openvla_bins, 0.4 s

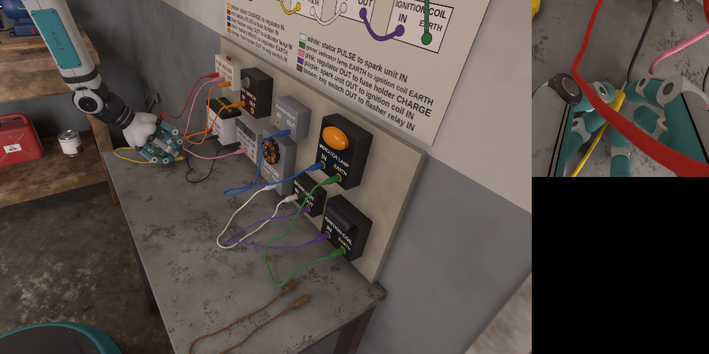R -266 -74 957, 60 48 63, 9 75 -66, 25, tips 0 -21 146, 20 -7 146, 12 17 147, -12 17 147, -20 -7 147. Base. Camera 553, 5 -80 -59

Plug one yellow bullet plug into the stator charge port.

128 133 132 128 128 128 41 128 128 128 128 128 128 128 128 128 128 128 128 128 128 128 128 128 128
